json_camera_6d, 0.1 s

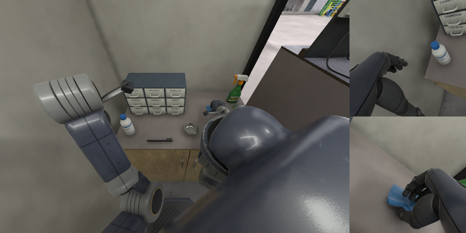R 268 -50 833, 3 28 96, 5 -96 28, 25, tips 15 27 124, 21 67 125, 4 67 125, -12 66 121, -28 67 109. L -235 41 406, 0 67 74, 71 53 -47, 96, tips 15 12 123, 21 -106 124, 4 -106 125, -13 -107 122, -28 -104 102. Head -45 48. Camera 611, 0 -67 -75
{"right": {"position": [0.268, -0.050, 0.833], "rotation": [-0.998, -0.042, 0.041, 0.052, -0.960, 0.277], "gripper": 0.025, "thumb": [0.015, 0.027, 0.124], "index": [0.021, 0.067, 0.125], "middle": [0.004, 0.067, 0.125], "ring": [-0.012, 0.066, 0.121], "little": [-0.028, 0.067, 0.109]}, "left": {"position": [-0.235, 0.041, 0.406], "rotation": [0.708, -0.525, 0.472, 0.706, 0.526, -0.474], "gripper": 0.096, "thumb": [0.015, 0.012, 0.123], "index": [0.021, -0.106, 0.124], "middle": [0.004, -0.106, 0.125], "ring": [-0.013, -0.107, 0.122], "little": [-0.028, -0.104, 0.102]}, "head": [-0.784, 0.839]}

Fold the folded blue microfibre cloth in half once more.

{"right": {"position": [0.268, -0.051, 0.829], "rotation": [-0.998, -0.047, 0.035, 0.056, -0.956, 0.287], "gripper": 0.024, "thumb": [0.015, 0.027, 0.124], "index": [0.021, 0.066, 0.125], "middle": [0.004, 0.066, 0.125], "ring": [-0.012, 0.067, 0.121], "little": [-0.028, 0.069, 0.110]}, "left": {"position": [-0.235, 0.041, 0.406], "rotation": [0.708, -0.526, 0.472, 0.706, 0.527, -0.473], "gripper": 0.096, "thumb": [0.015, 0.012, 0.123], "index": [0.021, -0.106, 0.124], "middle": [0.004, -0.106, 0.125], "ring": [-0.013, -0.107, 0.122], "little": [-0.028, -0.104, 0.102]}, "head": [-0.784, 0.839]}
